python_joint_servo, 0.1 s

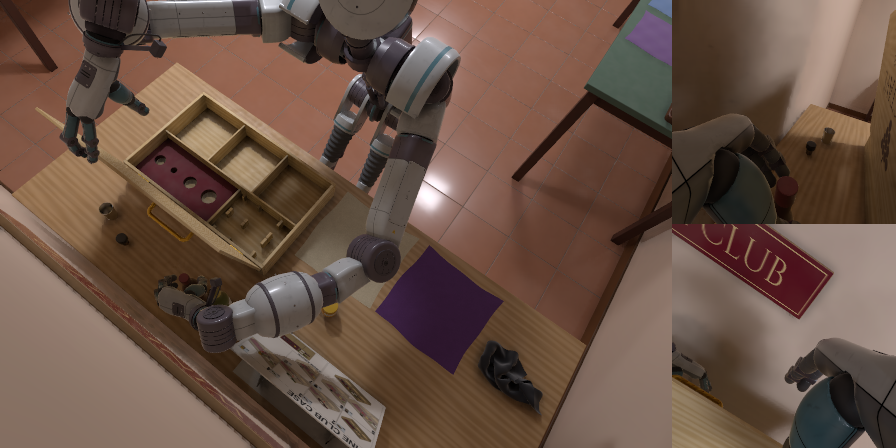R joints 118 41 -48 101 68 -112 47, 709 -203 1420, 0 0 -100, 100 0 0, 119, tips 21 -14 152, 30 130 154, 6 130 155. L joints 86 20 -46 64 96 -79 -7, 825 -23 1016, -50 -41 -76, -64 77 0, 52, tips 22 -22 153, 30 -94 155, 6 -94 154. Torso joints 474. Base. Camera 906 425 2197, -36 -18 -91, -59 80 8
right.servo_j([2.068, 0.710, -0.841, 1.755, 1.195, -1.955, 0.817])
right.gripper.move(0.119)
right.move_thumb(0.021, -0.014, 0.152)
right.move_index(0.030, 0.130, 0.154)
right.move_middle(0.006, 0.130, 0.155)
left.servo_j([1.494, 0.342, -0.803, 1.112, 1.675, -1.371, -0.114])
left.gripper.move(0.052)
left.move_thumb(0.022, -0.022, 0.153)
left.move_index(0.030, -0.094, 0.155)
left.move_middle(0.006, -0.094, 0.154)
torso.move(0.474)
base.move(0.000, 0.000, 0.000)

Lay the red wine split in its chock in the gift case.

right.move_thumb(0.021, -0.013, 0.152)
left.gripper.move(0.049)
left.move_thumb(0.022, -0.024, 0.153)
left.move_index(0.030, -0.091, 0.155)
left.move_middle(0.006, -0.091, 0.154)
